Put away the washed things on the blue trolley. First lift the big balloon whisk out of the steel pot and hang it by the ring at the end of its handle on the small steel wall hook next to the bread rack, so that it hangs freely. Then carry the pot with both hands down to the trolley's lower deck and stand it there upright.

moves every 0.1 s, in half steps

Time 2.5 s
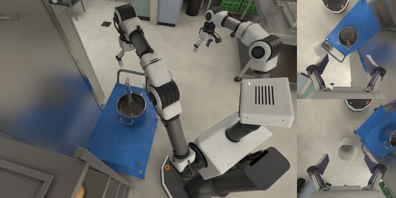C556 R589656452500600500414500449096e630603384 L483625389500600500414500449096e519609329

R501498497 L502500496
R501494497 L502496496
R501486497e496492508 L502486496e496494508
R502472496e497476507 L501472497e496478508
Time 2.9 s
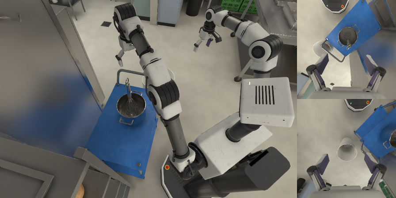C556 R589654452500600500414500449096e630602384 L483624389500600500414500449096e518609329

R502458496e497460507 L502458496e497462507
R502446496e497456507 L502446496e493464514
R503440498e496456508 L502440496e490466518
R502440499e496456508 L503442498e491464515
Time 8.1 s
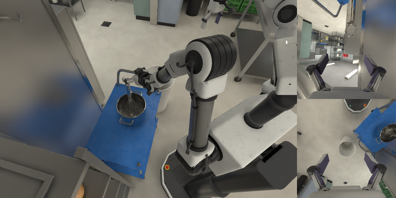C556 R589616452500600500414500449096e630563384 L480650392443548567425504434096e540560320

hold
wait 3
L501498494
L501496494
hold
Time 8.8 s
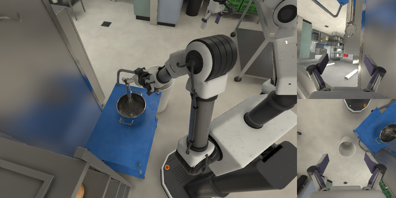C556 R589616452500600500414500449096e630563384 L480650391443548567425504434096e541560319

hold
hold
L497530499508498509500
L494562502515496516500
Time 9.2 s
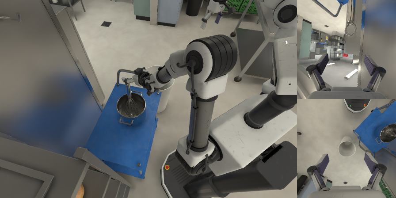C556 R590616452500600500414500449096e630563384 L480651391442546567425504434096e540560321

L491592504521492525500
L490596507522490526500
L493598504524488530500
L497598499526488528500
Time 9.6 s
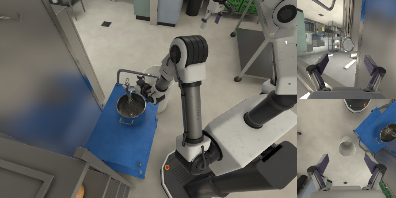C556 R589616453500600500414500449096e630563384 L478668393433527569429501430096e534578346

L503596493527486530500
L506594494524486530500
L510588493523486531500
L514584493521486529500
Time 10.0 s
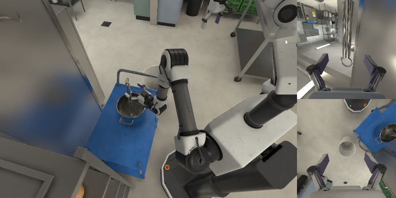C556 R590616452500600500414500449096e631563384 L478686393424503565435499424096e530607367

L519572492521486525500
L519562492519486521500
L519550492517486518500
L514540493512488514500
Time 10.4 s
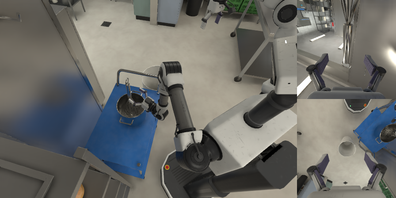C556 R589616452500600500414500449096e631563384 L482699392419484557442500418096e531630374

L510522493508492509500
L504508495
hold
hold
hold
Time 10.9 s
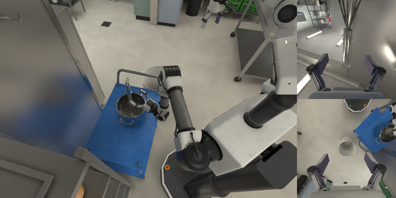C556 R590616452500600500414500449096e630563384 L483702391418479554445500416096e531636375

hold
L499498498
L497498499
hold
hold
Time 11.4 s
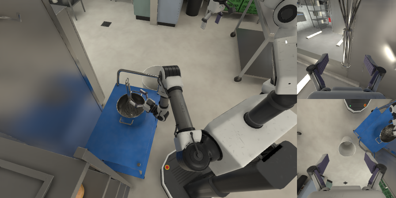C556 R590616452500600500414500449096e630563384 L482702392418479554445500416096e531636375

hold
L481492510500500500474
L460488524
L444484535
L443484533
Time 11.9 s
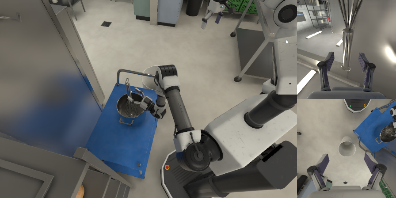C556 R590616452500600500414500449096e631563384 L477700396418479553445500416070e525633374

L448484530
L460486524
L477492513
hold
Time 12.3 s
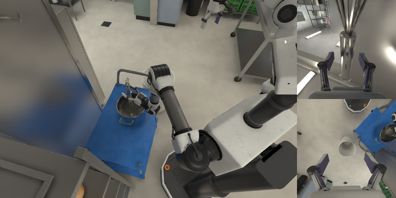C556 R589616452500600500414500449096e631563384 L468698401418479553445500416070e518631371

L499498498
L502498499
hold
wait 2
L502500496
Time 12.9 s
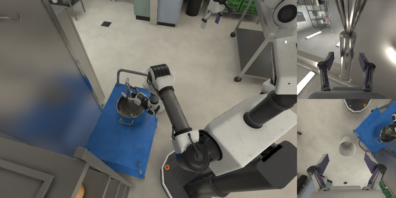C556 R589616452500600500414500449096e631563384 L468698401418479554445500416070e518631371

hold
hold
hold
L501498497500500500460
L501498497500500500460
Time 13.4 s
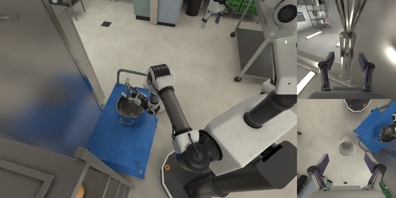C556 R589616452500600500414500449096e631563384 L468698401418479554445500416061e518631371

L501498497500500500460
L501498497500500500460
L501498497500500500472
hold
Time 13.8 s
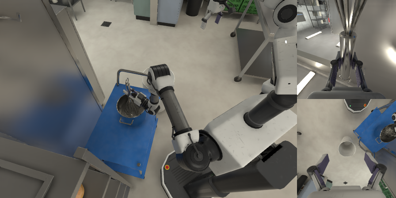C556 R589616452500600500414500449096e631563384 L468698401418479554445500416024e518631371

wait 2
L502468499
L501436497
L499400498
L498386497
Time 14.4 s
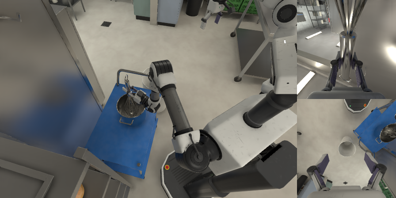C556 R589616453500600500414500449096e631563384 L468689401418480554445500417024e520621370

L496376498
L495376496
L491376497
L488378496
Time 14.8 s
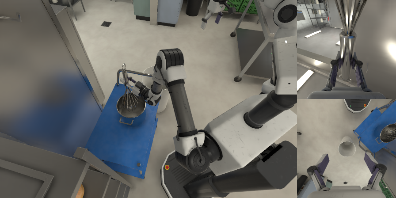C556 R590616452500600500414500449096e631563384 L467666401418480554445500416024e527600362

L483376497
L481378493
L476380489
L471380485502500499500
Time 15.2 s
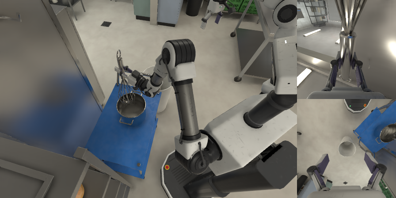C556 R589616452500600500414500449096e631563384 L463644400418480554445500416024e530582349

L465382483
L458386480501500497500
L450390475501500497500
L445394471501500494500
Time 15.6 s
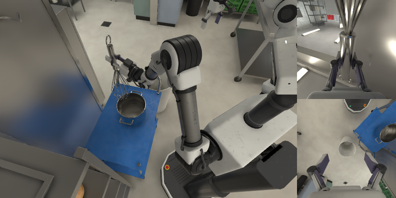C556 R589616452500600500414500449096e631563384 L455622397418482554445500416024e526567329

L438402467
L431406461501500494500
L424416457501500494500
L419420453500500493500
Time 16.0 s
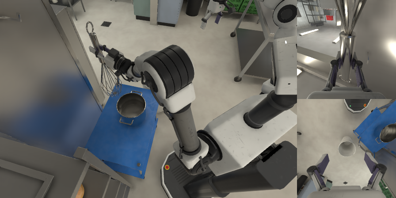C556 R589616452500600500414500449096e630563384 L442605390417485554445502416024e514561307

L413430452500500493500
L410438451500498493500
L410448454501498494500
L414456456499498496500
